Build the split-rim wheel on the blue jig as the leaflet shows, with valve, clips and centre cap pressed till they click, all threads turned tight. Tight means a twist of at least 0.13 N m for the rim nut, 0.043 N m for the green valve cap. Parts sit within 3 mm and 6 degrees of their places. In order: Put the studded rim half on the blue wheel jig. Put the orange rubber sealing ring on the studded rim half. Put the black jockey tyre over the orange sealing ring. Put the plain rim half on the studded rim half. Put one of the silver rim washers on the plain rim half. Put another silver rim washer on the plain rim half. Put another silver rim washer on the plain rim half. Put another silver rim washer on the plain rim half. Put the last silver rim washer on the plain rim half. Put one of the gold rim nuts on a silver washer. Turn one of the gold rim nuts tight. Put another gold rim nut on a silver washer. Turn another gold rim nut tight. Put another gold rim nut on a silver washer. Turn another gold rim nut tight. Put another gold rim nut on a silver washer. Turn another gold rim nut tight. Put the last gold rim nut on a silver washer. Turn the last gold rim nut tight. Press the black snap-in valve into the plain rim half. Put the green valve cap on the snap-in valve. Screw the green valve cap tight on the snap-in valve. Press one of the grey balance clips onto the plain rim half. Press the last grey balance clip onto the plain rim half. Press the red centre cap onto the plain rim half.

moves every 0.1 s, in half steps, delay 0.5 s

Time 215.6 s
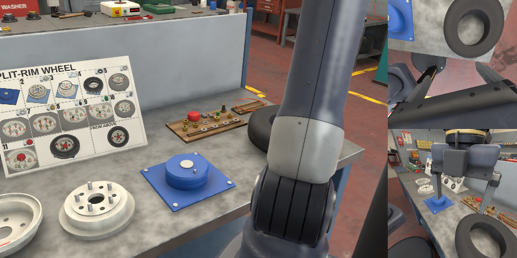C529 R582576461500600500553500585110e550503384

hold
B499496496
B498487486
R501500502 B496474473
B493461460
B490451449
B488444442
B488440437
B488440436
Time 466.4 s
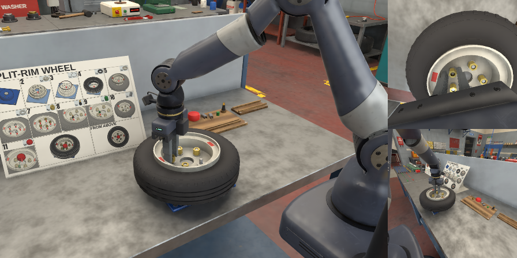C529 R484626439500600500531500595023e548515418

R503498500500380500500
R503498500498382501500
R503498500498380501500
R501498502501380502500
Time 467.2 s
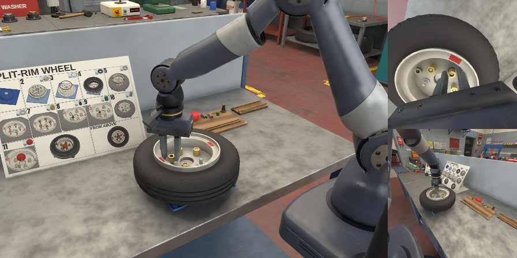C529 R484626438500600499400500509023e548516418

hold
R500498500500502503493
hold
hold
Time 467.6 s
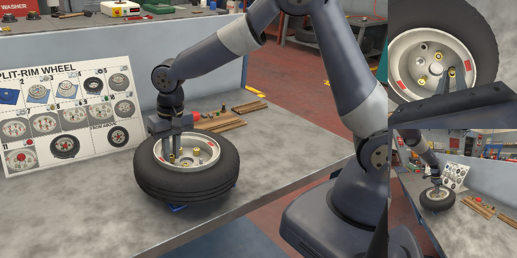C529 R485626439500600500415500447017e548516418

R500498500500550500500
R500498500500600500500
R500498500500620500500
R500498500500622500500
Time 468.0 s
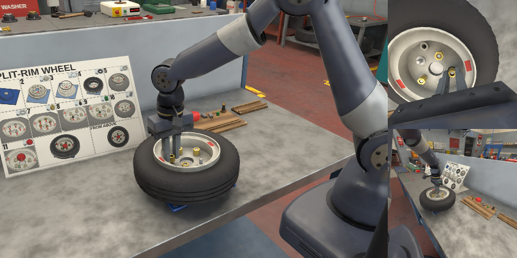C529 R485626439500600500415500447016e548515418

R500498500501622502500
R500498500501622502500
R498498501500622500500
R498498501500620500500
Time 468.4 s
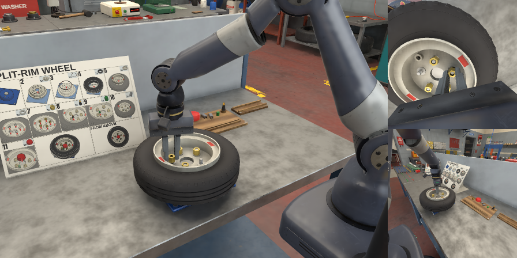C529 R485626439500600500400500491016e548516418

R498498501500622500500
R498498501501622502500
R498498501501620502500
R498500501501620502500
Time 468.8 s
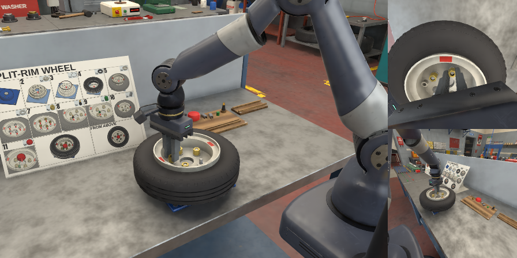C529 R484626438500600500431500572016e548515418

R498500501501622502500
R498500501501622502500
R498500501501622502500
R497500500501622502500
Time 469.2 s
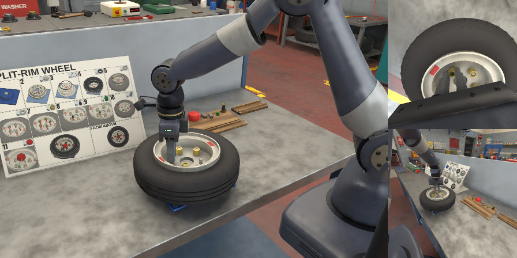C529 R484626439501600500513500599016e548516418

R497500500501622502500
R500500500501620502500
R500500500501620502500
R499498498501620502500
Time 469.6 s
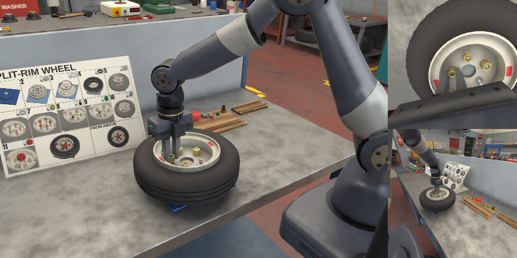C529 R484626439501600500586499551016e547516418

R500498500501622502500
R500498500500622503500
R500498500498620501500
R500498500500612500515
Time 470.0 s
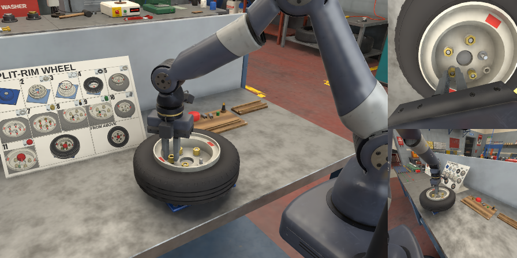C529 R484626439501600500594499465016e548516418

R500498500500570500507
R502498499500526500500
hold
R503498500501492502500
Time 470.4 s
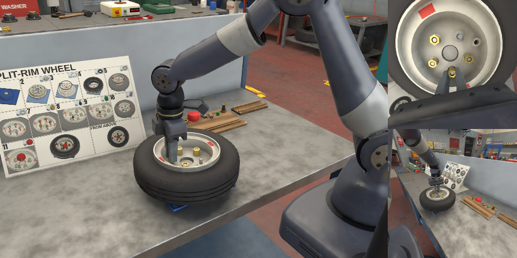C529 R484626439500600499530499405016e548516418

R503498500501448502500
R503498500500404500500
R503500500500384500500
R504500502498382501500
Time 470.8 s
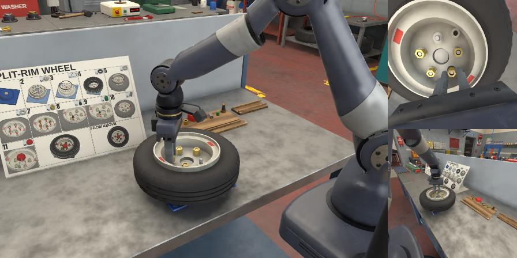C529 R484626439500600499487500401023e547516418

R504498502500382500500
R503498500500382500500
R502498499500380500500
R501500502500380500500
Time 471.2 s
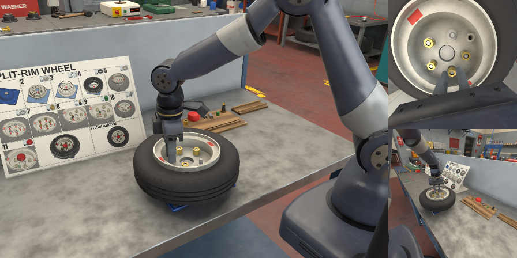C529 R484626439500600500535500406023e548515418

R501498502500382500500
R501498502500380500500
R502498499500380500500
R503500498500382500500
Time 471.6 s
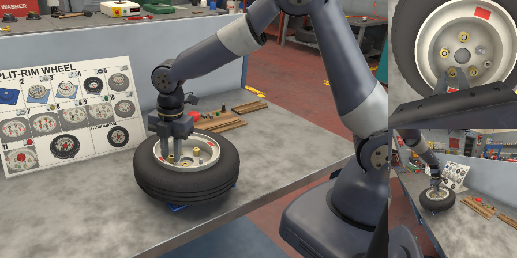C529 R484626439500600500598500480023e548515418

R504500499500382500500
R503498500500380500500
R501498502500380500500
R503498500500380500500
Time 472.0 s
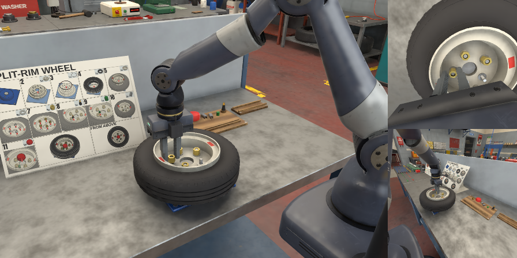C529 R483626439500600500584500555023e548516418

R503498500500382500500
R503498500500380500500
R503498500500380500500
R503498500500382500500
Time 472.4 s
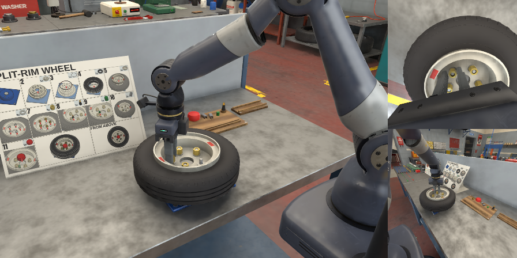C529 R484626439500600500509500600023e548516418

R503498500500380500500
R503498500500380500500
R502498499498382501500
R502498499498390501488
